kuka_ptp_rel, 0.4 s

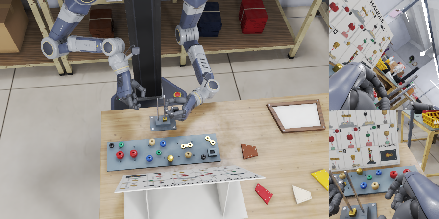R joints 71 33 -119 126 -7 -68 99, 406 -31 106, 24 60 -77, 93 -37 0, 17, tips 17 24 106, 17 70 108, 6 43 75, -10 40 66, -21 39 60. L joints 43 -5 -32 83 102 -68 -18, 444 44 115, -2 -99 10, -99 0 -12, 0, tips 18 -37 107, 19 -52 108, 6 -44 63, -10 -43 56, -22 -41 51. Torso joints 561. Base. Camera 1102 -10 1101, -55 5 -83, 9 100 0

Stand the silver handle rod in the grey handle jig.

R: GRIP(17.6)
L: PTP_REL {A1 0.04, A2 -0.20, A3 0.45, A4 -0.04, A5 -1.82, A6 0.09, A7 -0.89}
L: GRIP(0.3)
